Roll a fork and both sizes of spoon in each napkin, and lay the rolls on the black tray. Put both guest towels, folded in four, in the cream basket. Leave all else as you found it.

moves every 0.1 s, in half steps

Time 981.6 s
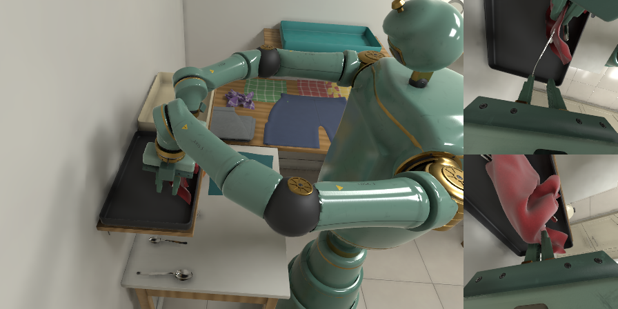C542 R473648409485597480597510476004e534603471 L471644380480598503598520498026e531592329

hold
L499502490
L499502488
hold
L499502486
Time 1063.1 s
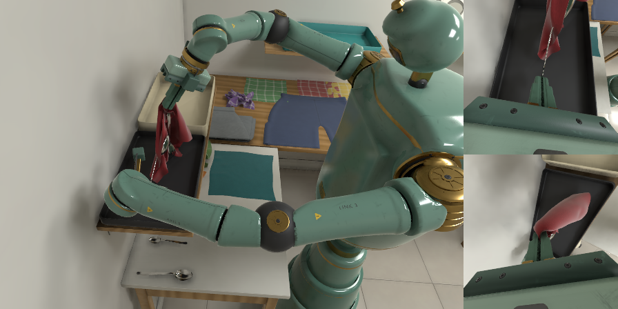C542 R466616429450587494579548538003e539583488 L457657388491573568598519493002e529617337

R501494516 L499502488
R501494516 L499502490
R503494514 L501502490
R503494514 L501502490
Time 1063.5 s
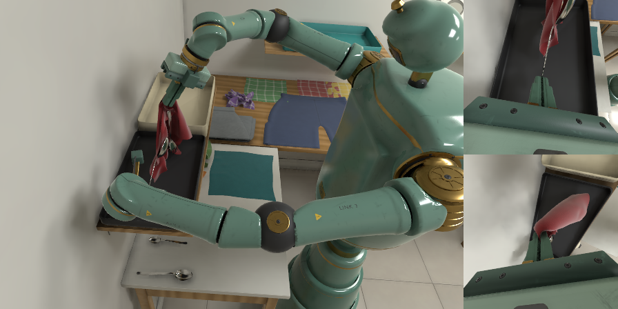C542 R466615431450587494579548538003e540583490 L456657387491573568598519493002e529617336

R503494514 L501502488
R503494514 L501504486
R501492516 L501506486
R501490516 L499506486
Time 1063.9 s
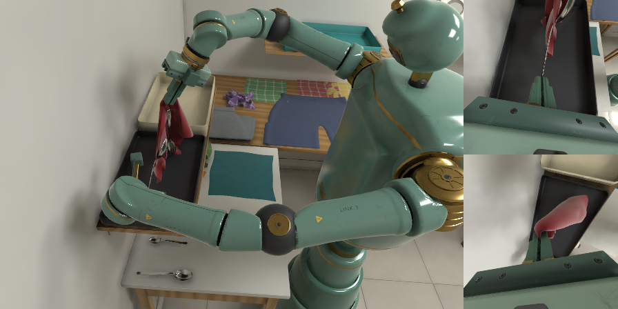C542 R466615433451587493579548538003e541584492 L456657385491572569598519493002e530617335

R503490514 L499506488
R504496508 L502498498
hold
hold
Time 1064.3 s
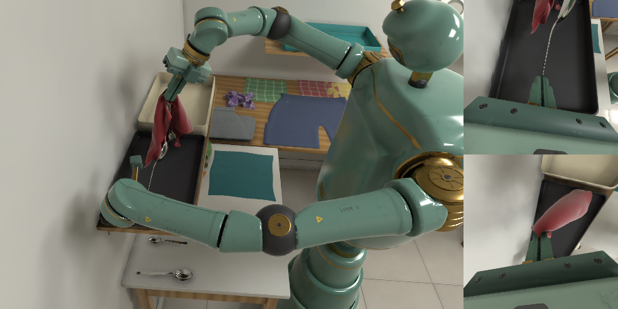C542 R467614436450586494579548538003e541583494 L456658383490573567598519493002e530617335

hold
hold
L502498500
hold
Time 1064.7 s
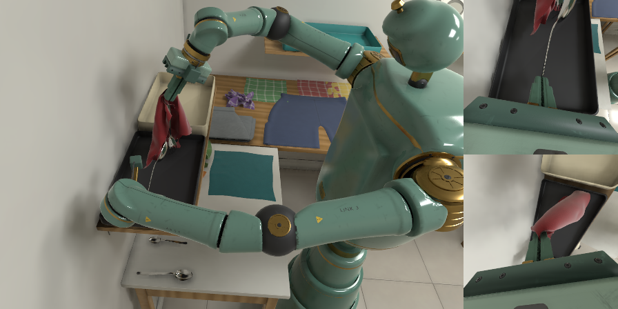C542 R466614436450586494579548538003e541583494 L456658383491573568598519493002e530617335

hold
hold
hold
hold
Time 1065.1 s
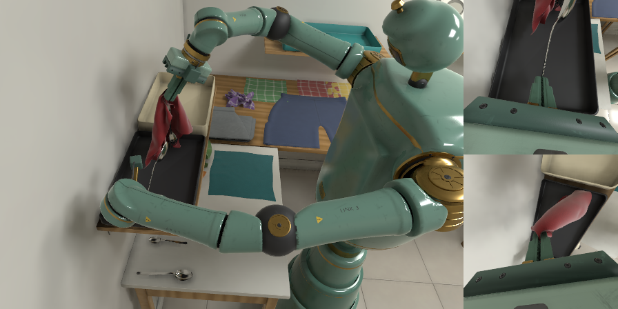C542 R466614436450586494579548538003e541583494 L456658383491573568598519493002e530617335

hold
hold
hold
hold
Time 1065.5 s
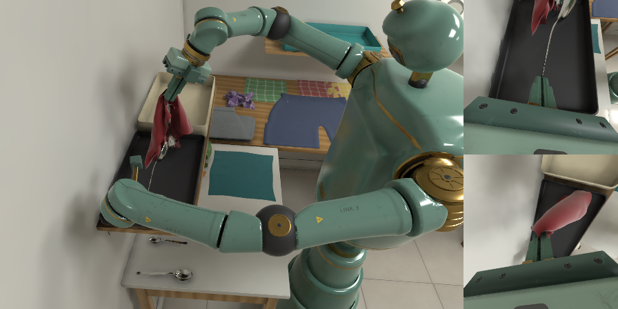C542 R467614436450586494579548538003e541583494 L456658383491573568598519493002e530617335

hold
hold
hold
hold
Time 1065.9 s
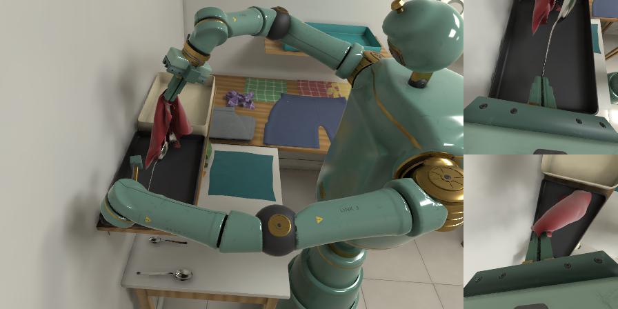C542 R467614436450586494579548538003e541583494 L456658383491573568598519493002e530617335

hold
hold
hold
hold
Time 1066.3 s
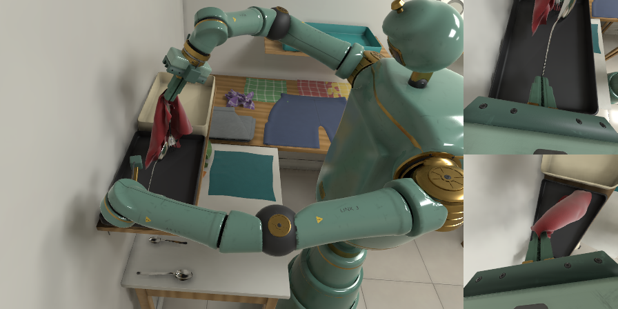C542 R467614436450586494579548538003e541583494 L456658383491573568598519493002e530617335

hold
hold
hold
hold
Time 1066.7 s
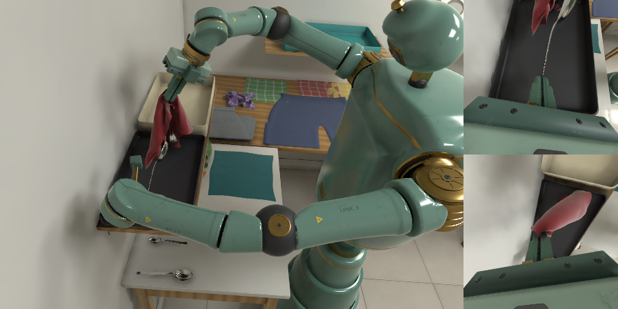C542 R467614436450586494579548538003e541583494 L456658383491573568598519493002e530617335

hold
hold
hold
hold
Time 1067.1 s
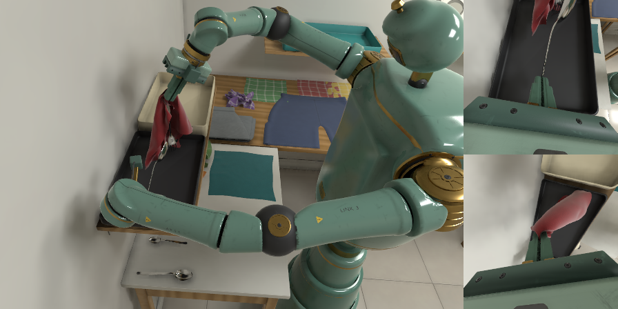C542 R466614436450586494579548538003e541583494 L456658383491573568598519493002e530617335

hold
hold
hold
hold
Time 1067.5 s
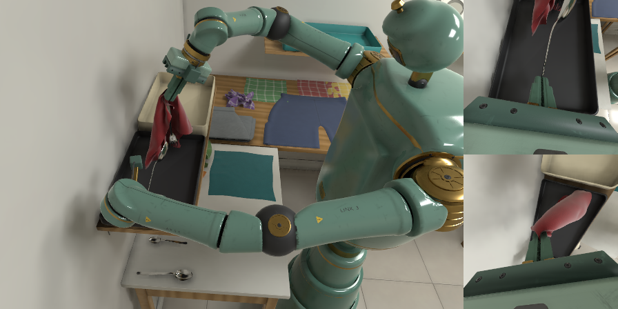C542 R467614436450586494579548538003e541583494 L456658383491573568598519493002e530617335

hold
hold
hold
hold
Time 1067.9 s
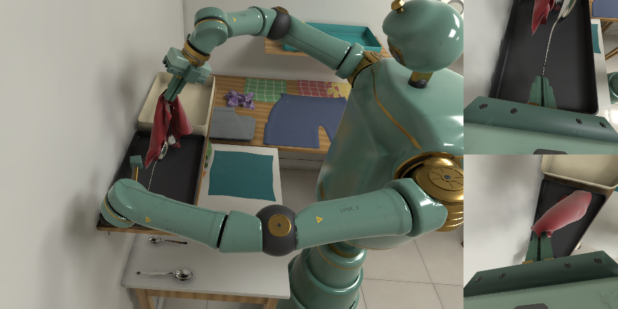C542 R467614436450586494579548538003e541583494 L456658383491573568598519493002e530617335

hold
hold
hold
hold
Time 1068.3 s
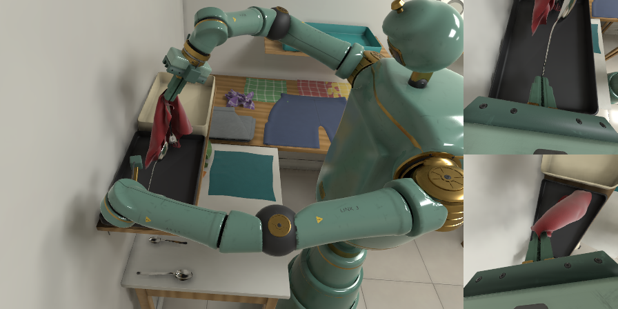C542 R467614436450586494579548538003e541583494 L456658383491573568598519493002e530617335

hold
hold
hold
hold
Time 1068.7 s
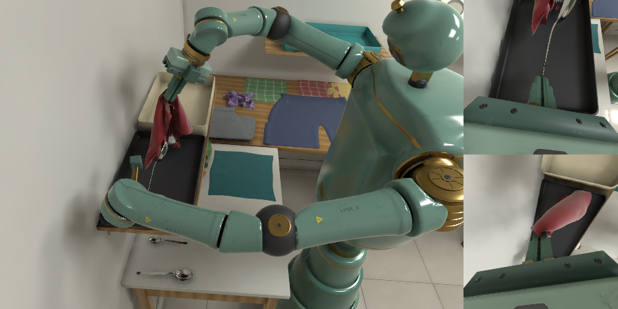C542 R466614436450586494579548538003e541583494 L456658383491573568598519493002e530617335

hold
hold
L504496500496496500500e505496480
L510496499492490502500e509498453
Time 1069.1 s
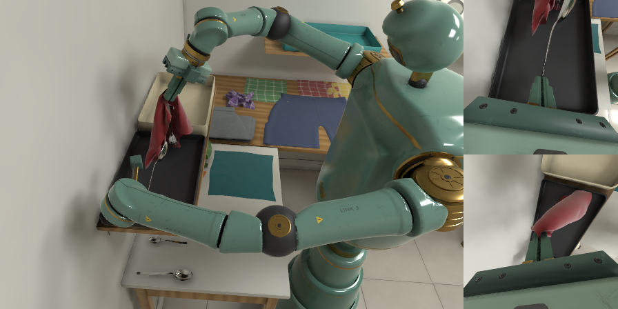C542 R466614436450586494579548538003e541583494 L456658383490574567598519494002e530617334

L520494497484482503500
R502498500 L530492496480476505500
L534492496478474507500
L534496496476478509500
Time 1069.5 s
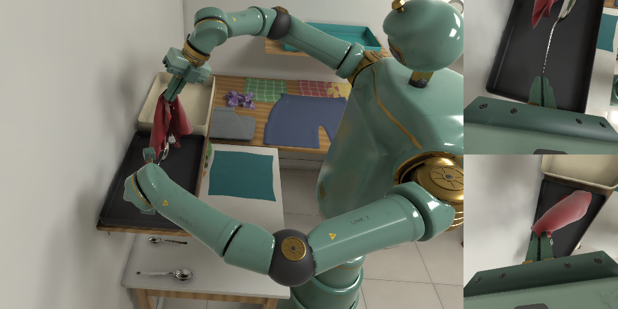C542 R466614436450586494579548538003e541583494 L462657383477582553597523507002e534615319

L532502498475484513500
L530508500473490518500
L530512500473492522500
L530512500473494522500
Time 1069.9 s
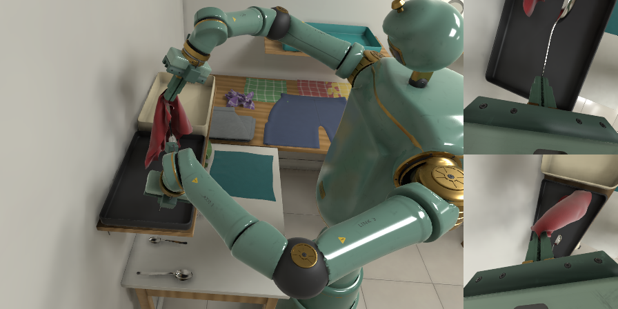C542 R466614436450586494579548538003e541583494 L468658383461586533592537511002e536611314

L528512500473494520500
L524512501477494517500
L518516501483496513500
L512518499490498509500
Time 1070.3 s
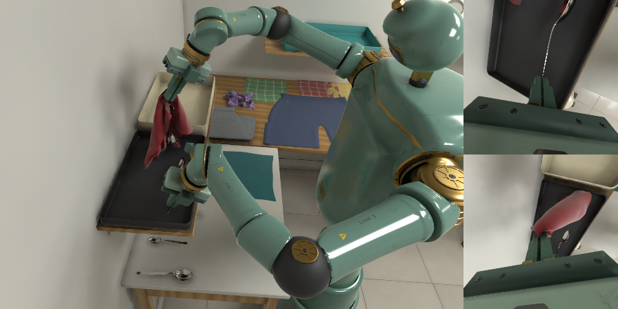C542 R466614436450586494579548538003e541583494 L473661383449585517586550507002e536610314

L508518500494500506500
L508518500494500504500
L506514502
L504508502498500502500
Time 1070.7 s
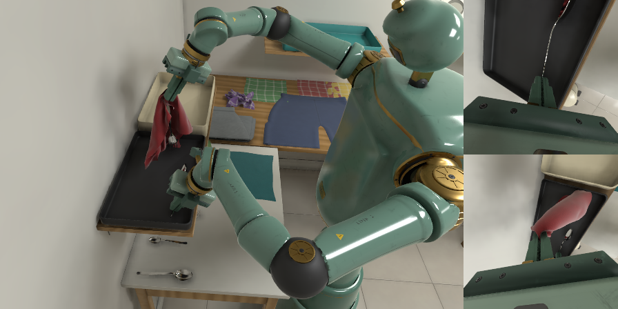C542 R466614436450586494579548538003e541583494 L474665383447583513584553505002e536612314

L502504500
hold
hold
hold
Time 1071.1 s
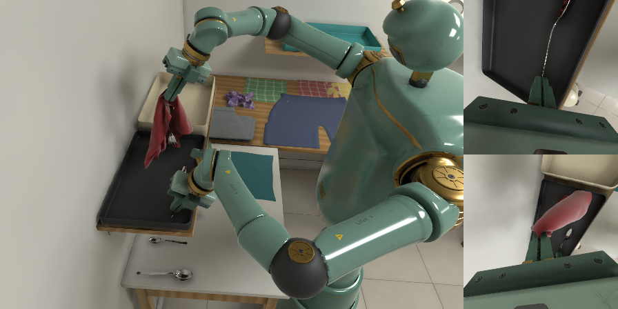C542 R466614436450586494579548538003e541583494 L475666383446583513584554505002e536612314

hold
L500498500500500500514
hold
L502498500
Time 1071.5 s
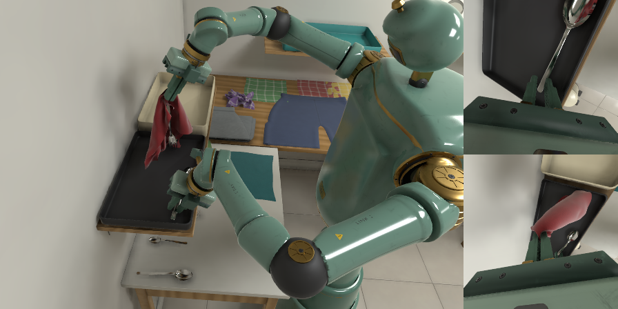C542 R466614436450586494579548538003e541583494 L474666383446583513584554505016e536612314

hold
hold
hold
hold
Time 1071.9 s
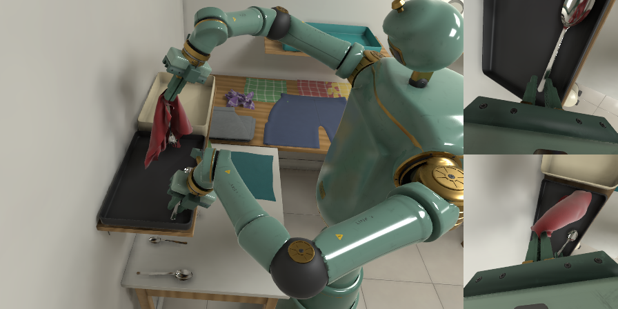C542 R466614436450586494579548538003e541583494 L475666383446583513584554505016e536612314

hold
hold
hold
hold
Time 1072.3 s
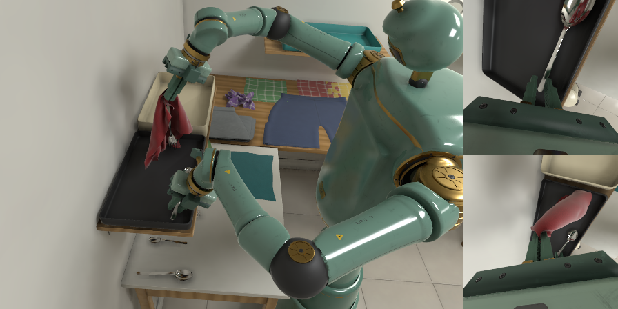C542 R466614436450586494579548538003e541583494 L475666383446583513584554505016e536612314

R502498500 L506486500502500500510
L512474499504498498500
R502496496 L514468499510494495500
R500496494 L510468501518490491500
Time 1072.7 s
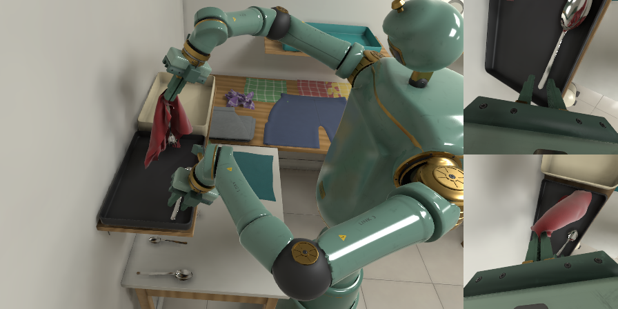C542 R466614436450586494579548538003e541583494 L476662383447583515585552509026e536610312

R500496492 L502472506523484489500
R500496494 L498478506525482489500
R500496494 L496482508527482488500e504494492
R500498494 L496482508527482486500
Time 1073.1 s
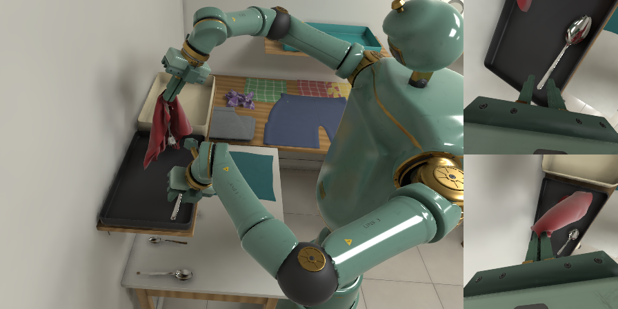C542 R466613434450587494579548538003e541582492 L476657384452584524586542528026e537609310

R500498492 L496480508525482487500
R500496492 L494480508525482489500
R500496494 L494482508527482488500
R498496494 L496482508527482486500
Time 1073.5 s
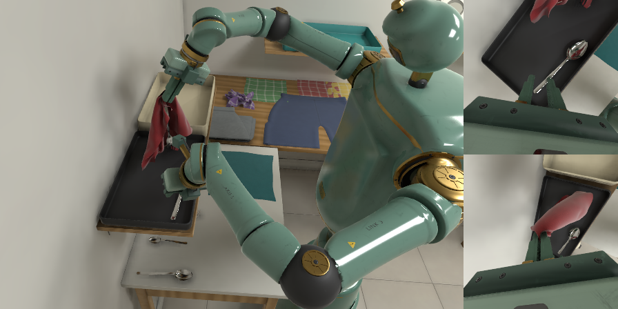C542 R466613433450586494579548538003e540582491 L475653386455583534585526546026e538609309

R498496492 L497484510525482485500
R499496490 L495488512525484485500
R499498490 L495492516525486483500
R497500490 L493494516525486481500
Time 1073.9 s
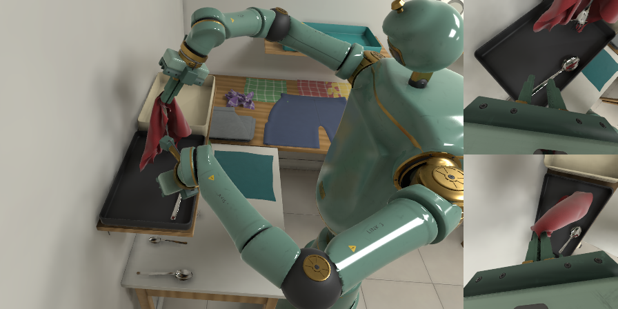C542 R465613431450586494579548538003e540582488 L474651388460580544580506560026e538610309

R497500490 L493494518525486481500
R498498492 L493494516525486481500
R500496492 L491492517525488481500
R500496492 L491494517525488481500
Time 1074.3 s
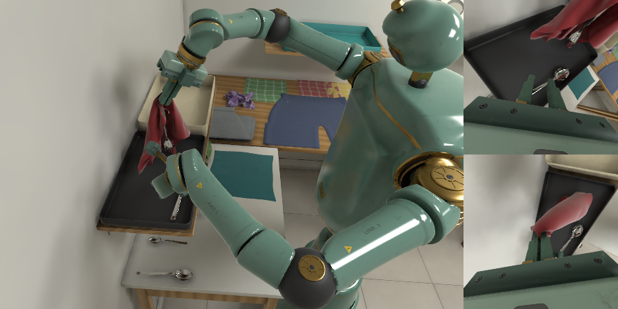C542 R464613429450587494579548538003e539582486 L471649392467577555573483567026e538613310

R498496492 L489494517525486481500
R498496492 L489494515523486483500
R500496494 L493494510519490487500
R500498496 L496496508514494491500
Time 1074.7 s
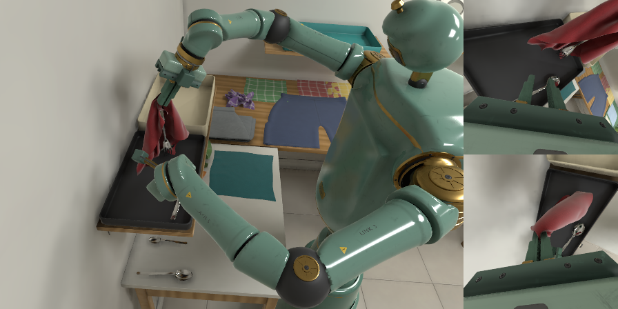C542 R464612427450587494579548538003e539582485 L469648395471571565563463568026e537616312

L500498504506496496500
L500498502502498498500
R502498500
L502500500
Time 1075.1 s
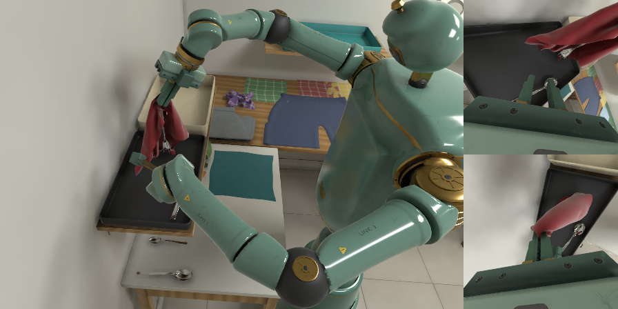C542 R463612427450586494579548538003e539582484 L469648395472569566561460568026e537617313

hold
hold
hold
R502498498
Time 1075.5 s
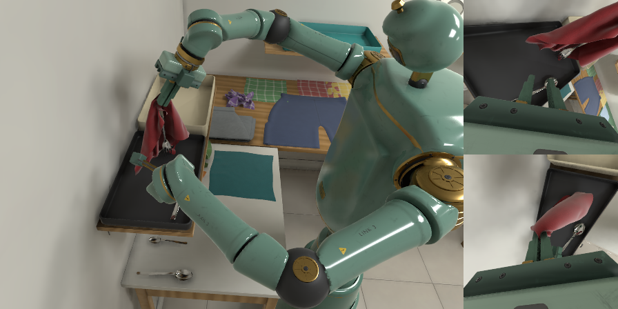C542 R463612427450586494579548538003e539582484 L469648395472569566561460568026e537617313

hold
R502498500
hold
hold
